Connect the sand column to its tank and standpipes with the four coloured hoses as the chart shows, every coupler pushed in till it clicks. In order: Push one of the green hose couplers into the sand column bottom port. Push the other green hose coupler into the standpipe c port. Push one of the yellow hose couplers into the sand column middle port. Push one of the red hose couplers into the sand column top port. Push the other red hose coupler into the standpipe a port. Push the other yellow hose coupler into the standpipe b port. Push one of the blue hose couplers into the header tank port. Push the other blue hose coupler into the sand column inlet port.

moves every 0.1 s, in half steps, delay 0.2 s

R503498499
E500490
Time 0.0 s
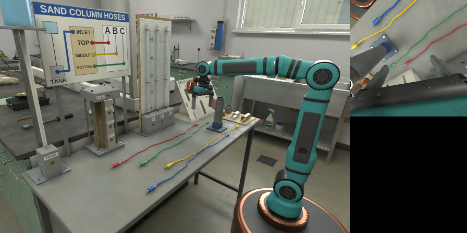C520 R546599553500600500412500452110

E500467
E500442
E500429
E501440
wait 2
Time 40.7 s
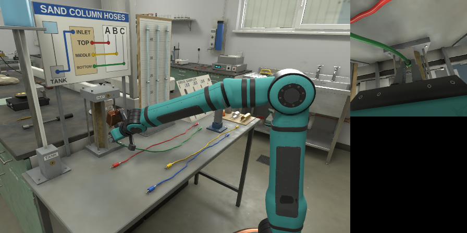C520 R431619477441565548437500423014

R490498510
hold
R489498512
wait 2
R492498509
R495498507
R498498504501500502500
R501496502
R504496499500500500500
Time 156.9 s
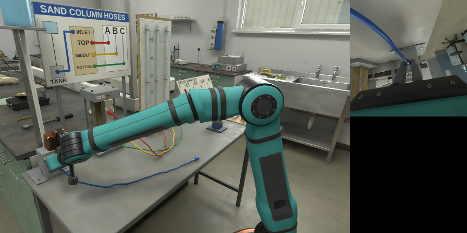C520 R394619421440565548437500422014

hold
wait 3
R500496500
R498498501
R497498503
R495498504
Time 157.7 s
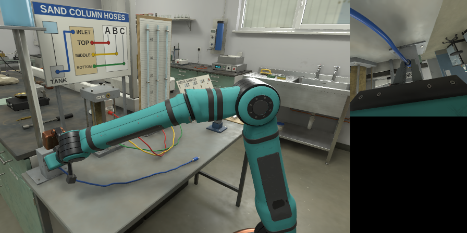C520 R392619423440564548437499422014

R495496507
R495496507
R493496508
R493496508500502500500
R493496508
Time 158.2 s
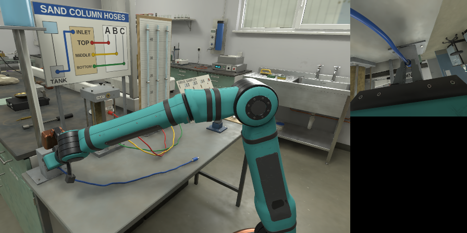C520 R391619423440565548437500422014

R492496509
R492496509
R492496509
R490498510
R489498512
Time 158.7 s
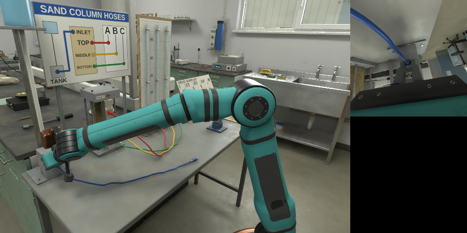C520 R389619424441565548437500423014

R487498513503500503500
R489498512
R490498510
hold
hold
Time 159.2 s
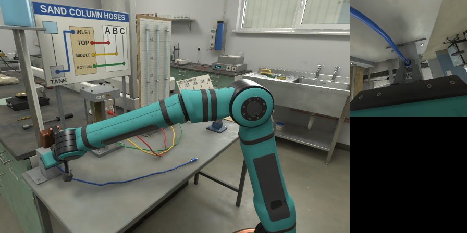C520 R388619425441565548436500423014

R495498507
R498498504
R501496502
R504496499
R507496499
R509496498500500500500
hold
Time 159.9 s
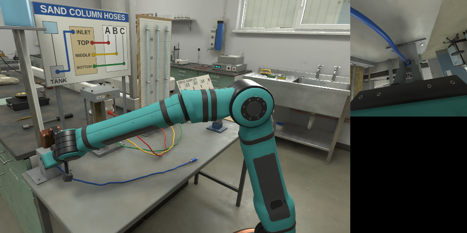C520 R388619425441565548437500423014

hold
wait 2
R506496501500500500526
R503496500
hold
hold
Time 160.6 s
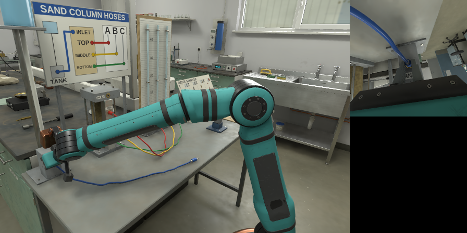C520 R389619425440564548437500422027

R503496500
R507490497
R517480492
R525470483
R534462475
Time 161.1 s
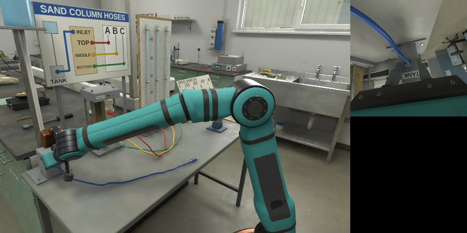C520 R389618425441565548437500422040

R537458470
R532466476
R521478485
hold
hold
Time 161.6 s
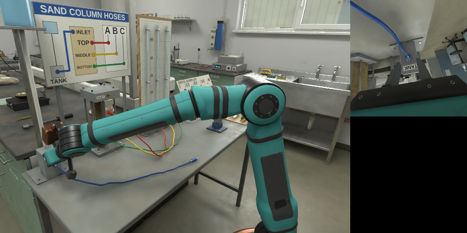C520 R395612420440564548437500422040

hold
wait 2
R515488496500504500500
R528478490500508500500
R551462484500514500500
R570452478500520500500
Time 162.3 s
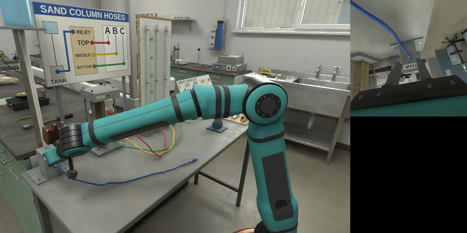C520 R396611419441565549436500423040

R590446475500526500500
R603444477500532500500
R613452482500538500500
R616458486500540500500
R617468493500542500500
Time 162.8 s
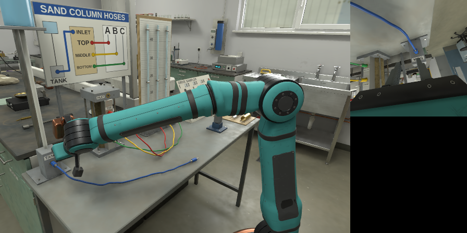C520 R412602415450564557424499434040

R616474497500542500500
R616478505501542498500
R614480510501542498500
R613482514501542498500
R611484518500544500500
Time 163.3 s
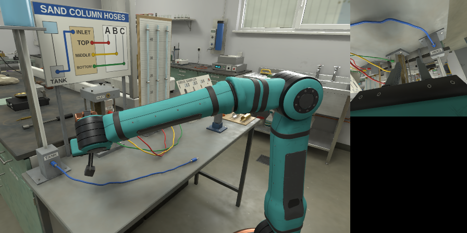C520 R431598415464564568411499454040

R611484521500544500500
R610488525501544498500
R609486528501544498500
R606488531500542498500
R603490535500542498500
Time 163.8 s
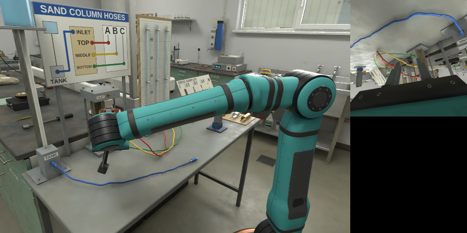C520 R453595418486564575402499482040

R602492537500542500500
R599496541498544500500
R597496544498544500500
R596498549500544498500
R597500551500542498500
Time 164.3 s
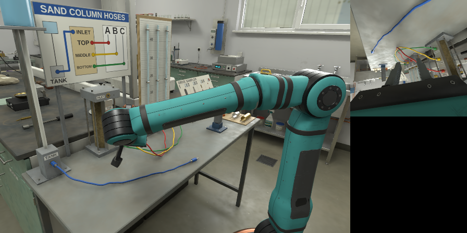C520 R471594425506565576400499509040

R597504556500542498500
R598504560500542500500
R597508564500542500500
R596510566500544500500
R597512570499542498500
